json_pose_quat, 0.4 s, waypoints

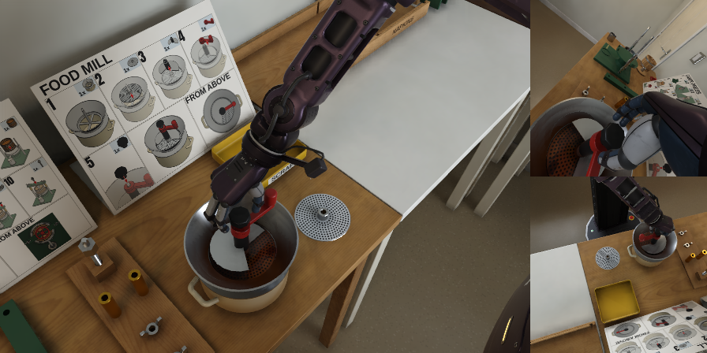R 465 -41 208, 0 0 -100, 32 95 0, 46, tips 13 10 105, 20 68 106, 5 68 106, -9 34 55, -18 33 50. Base. Camera 189 223 804, 39 -47 -79, -77 -64 0
{"arm": {"position": [0.465, -0.041, 0.208], "rotation": [0.002, -0.164, -0.987, 0.000], "gripper": 0.046, "thumb": [0.013, 0.010, 0.105], "index": [0.020, 0.068, 0.106], "middle": [0.005, 0.068, 0.106], "ring": [-0.009, 0.034, 0.055], "little": [-0.018, 0.033, 0.050]}, "base": [0.000, 0.000, 0.000]}

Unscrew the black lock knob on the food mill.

{"arm": {"position": [0.466, -0.040, 0.207], "rotation": [0.003, -0.365, -0.931, -0.002], "gripper": 0.045, "middle": [0.005, 0.069, 0.106], "little": [-0.017, 0.033, 0.050]}}
